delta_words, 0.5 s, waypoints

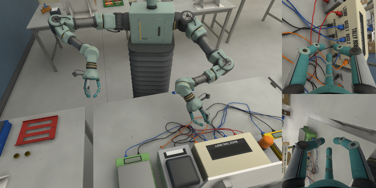R -316 710 630, -6 67 -74, 5 74 67, 27, tips 0 -21 146, 19 11 147, -18 11 147. L 331 814 502, 52 60 -60, 39 -80 -45, 26, tips 0 21 146, 18 -10 147, -19 -10 147. Base. Camera 934, -3 75 66, 100 4 0

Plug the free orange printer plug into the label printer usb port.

R right 0 L right 11 up 62 away 44 tipaway 3 cw 26 tipleft 1 close 1t500500500i500500500m500501500 B500500500
